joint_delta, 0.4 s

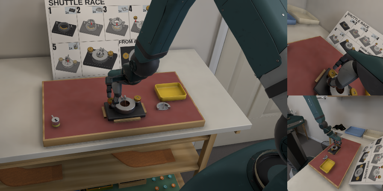R joints -2 48 112 -18 16, 613 39 78, 3 16 -99, 98 -19 0, 19, tips 16 23 124, 16 70 125, 6 43 74. Torso joints 716. Base. Camera -46 398 689, 63 -47 -62, -53 -84 9

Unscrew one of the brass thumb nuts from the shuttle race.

R500500500500500492t499506500i499494500m499500500 B500500500
